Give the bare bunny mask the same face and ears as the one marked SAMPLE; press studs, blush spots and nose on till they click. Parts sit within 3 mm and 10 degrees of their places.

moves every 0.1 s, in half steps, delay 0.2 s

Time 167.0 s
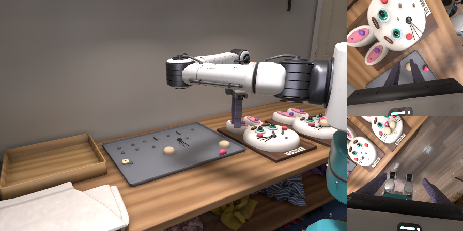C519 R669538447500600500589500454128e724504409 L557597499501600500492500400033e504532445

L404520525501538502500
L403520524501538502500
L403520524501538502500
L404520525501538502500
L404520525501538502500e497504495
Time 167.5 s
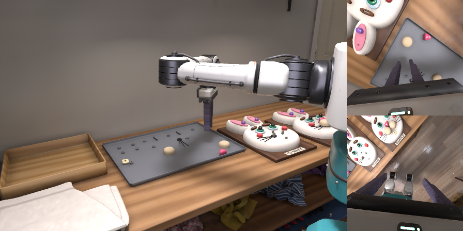C519 R669538447500600500589500454128e724504409 L530603506500600500457500410030e500529437

L407520523501538502500e499506503
L419516523501532502500e501506509
L434512517501526502500
L465508509501516502500
L489502502
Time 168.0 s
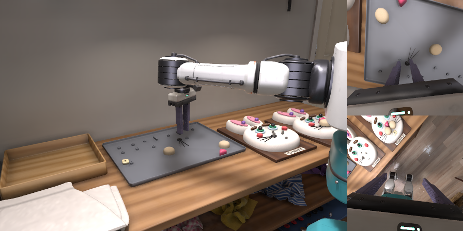C519 R669538447500600500589500454128e724504409 L506607512501600500431500427030e501530437

hold
hold
L496504505500500500496
L494508509
L497510507
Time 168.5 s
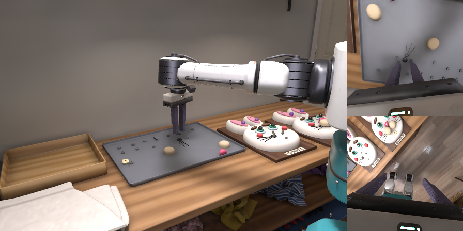C519 R670538447500600500589500454128e724504409 L504608512500600500430500429030e501530438

L499510503500500500506
L500516500
L502524499
L500526500
L500524500
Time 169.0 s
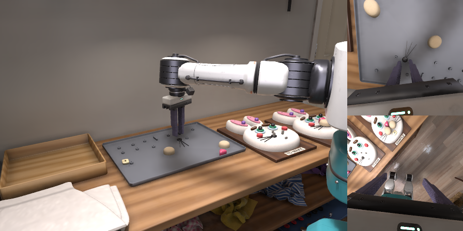C519 R669538447500600500589500454128e724504409 L504612513500600500430500429026e501531439

L500518500
L500512500
hold
hold
L500500500500500500495
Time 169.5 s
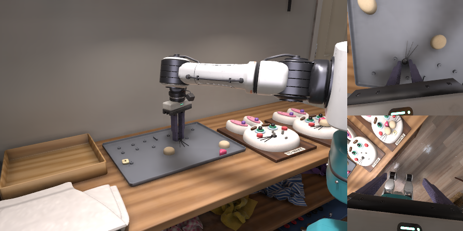C519 R669538447500600500589500454128e724504409 L504617513500600500430500429026e502531440

hold
hold
L500500500500500500505
L500500500500500500490
hold
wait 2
